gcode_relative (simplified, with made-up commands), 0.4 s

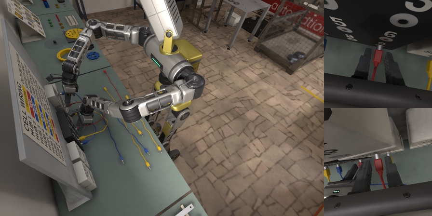R 580 -166 986, 43 23 -87, 0 -97 -26, 25. L 578 -58 883, 54 -1 -84, 0 -100 0, 25. Base. Camera 486 563 1743, -37 -47 -80, -84 53 8

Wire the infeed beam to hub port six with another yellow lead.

T1 G91 G1 X-17.7 Y-13.6 Z46.6 A-0.5 B0.1 C-2.4 S25.3
T2 G91 G1 X-22.3 Y10.3 Z52.5 A0.2 B0.3 C2.5 S25.2
